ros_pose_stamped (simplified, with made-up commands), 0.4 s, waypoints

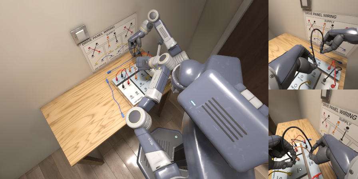R 360 -480 195, -10 57 -82, 98 17 0, 2, tips 16 35 124, 16 57 126, 7 45 64, -10 43 56, -22 42 51. L 301 -429 195, 10 -56 -82, -98 -18 0, 0, tips 15 -38 124, 16 -59 125, 7 -45 63, -10 -43 56, -22 -42 51. Base. Camera 209 147 957, 12 -44 -89, -98 -20 -3
right_pose: {position: {x: 0.3604, y: -0.4796, z: 0.1950}, orientation: {x: -0.613, y: -0.729, z: -0.195, w: 0.233}}
right_gripper: {position: 0.0017}
right_thumb: {thumb_x: 0.0156, thumb_y: 0.0347, thumb_z: 0.1238}
right_index: {index_x: 0.0160, index_y: 0.0574, index_z: 0.1255}
right_middle: {middle_x: 0.0066, middle_y: 0.0452, middle_z: 0.0638}
right_ring: {ring_x: -0.0102, ring_y: 0.0430, ring_z: 0.0564}
right_little: {little_x: -0.0219, little_y: 0.0415, little_z: 0.0513}
left_pose: {position: {x: 0.3012, y: -0.4290, z: 0.1946}, orientation: {x: 0.733, y: -0.611, z: 0.230, w: 0.191}}
left_gripper: {position: 0.0000}
left_thumb: {thumb_x: 0.0153, thumb_y: -0.0376, thumb_z: 0.1238}
left_index: {index_x: 0.0157, index_y: -0.0590, index_z: 0.1251}
left_middle: {middle_x: 0.0066, middle_y: -0.0448, middle_z: 0.0627}
left_ring: {ring_x: -0.0100, ring_y: -0.0434, ring_z: 0.0556}
left_little: {little_x: -0.0221, little_y: -0.0421, little_z: 0.0510}
base: {forward: 0.0000, left: 0.0000, turn_left: 0.000}

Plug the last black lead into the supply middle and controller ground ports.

right_pose: {position: {x: 0.3605, y: -0.4794, z: 0.1097}, orientation: {x: -0.613, y: -0.730, z: -0.193, w: 0.233}}
right_gripper: {position: 0.0004}
right_thumb: {thumb_x: 0.0171, thumb_y: 0.0428, thumb_z: 0.1212}
right_index: {index_x: 0.0170, index_y: 0.0501, index_z: 0.1230}
right_middle: {middle_x: 0.0066, middle_y: 0.0452, middle_z: 0.0629}
right_ring: {ring_x: -0.0102, ring_y: 0.0435, ring_z: 0.0559}
right_little: {little_x: -0.0213, little_y: 0.0410, little_z: 0.0519}
left_pose: {position: {x: 0.3010, y: -0.4289, z: 0.1098}, orientation: {x: 0.732, y: -0.611, z: 0.231, w: 0.193}}
left_thumb: {thumb_x: 0.0173, thumb_y: -0.0519, thumb_z: 0.1186}
left_index: {index_x: 0.0186, index_y: -0.0439, index_z: 0.1196}
left_middle: {middle_x: 0.0066, middle_y: -0.0443, middle_z: 0.0629}
left_ring: {ring_x: -0.0101, ring_y: -0.0428, ring_z: 0.0557}
left_little: {little_x: -0.0216, little_y: -0.0417, little_z: 0.0510}
base: {forward: 0.0001, left: 0.0001, turn_left: 0.000}
